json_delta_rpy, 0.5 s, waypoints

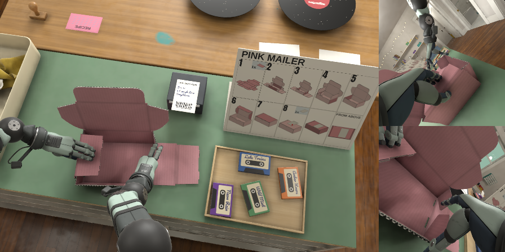R 506 -137 60, 7 -2 -100, 98 -20 7, 81, tips 4 -20 97, 17 85 105, 4 124 91, -15 118 86. L 545 76 74, -4 -29 -96, 12 95 -29, 43, tips 15 -33 103, 16 -87 105, 4 -89 106, -11 -90 102. Base. Camera 225 -263 1100, 38 0 -92, 1 -100 1

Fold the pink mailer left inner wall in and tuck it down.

{"right": {"position": {"x": 0.5, "y": 0.3, "z": -0.9}, "rotation": {"roll": 0.1, "pitch": 0.1, "yaw": 0.0}, "thumb": {"thumb_x": 2.5, "thumb_y": 4.1, "thumb_z": 2.7}, "index": {"index_x": -0.1, "index_y": 0.8, "index_z": 0.4}, "middle": {"middle_x": 0.0, "middle_y": -1.9, "middle_z": 2.1}, "ring": {"ring_x": -0.1, "ring_y": -0.2, "ring_z": 0.2}}, "left": {"position": {"x": 0.3, "y": 0.0, "z": -0.6}, "rotation": {"roll": 0.2, "pitch": 0.0, "yaw": -0.1}, "grip": 0.50, "thumb": {"thumb_x": 0.1, "thumb_y": -1.6, "thumb_z": -0.5}, "index": {"index_x": 0.1, "index_y": 0.2, "index_z": 0.1}, "middle": {"middle_x": -0.3, "middle_y": 1.8, "middle_z": 0.0}, "ring": {"ring_x": 0.1, "ring_y": 0.1, "ring_z": 0.0}}}
